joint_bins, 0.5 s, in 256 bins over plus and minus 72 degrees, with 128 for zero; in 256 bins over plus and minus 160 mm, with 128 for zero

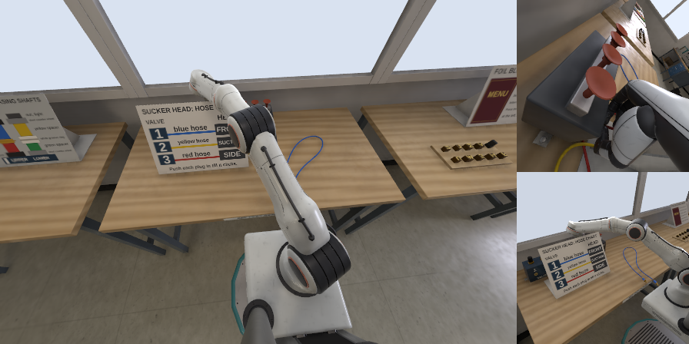R joints -26 55 51 -65 120 80, 686 199 879, -11 8 -99, -10 -99 -7, 0, tips 23 54 153, 26 79 155, 9 61 97, -14 57 87, -30 57 78. Torso joints 463. Base. Camera 13 151 1518, 56 -5 -83, -10 -100 0

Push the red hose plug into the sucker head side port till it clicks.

129 131 123 127 129 127 0 128 129 128 128 127 128 128 129 124 127 129 124 127 129 124 128 128 128 128
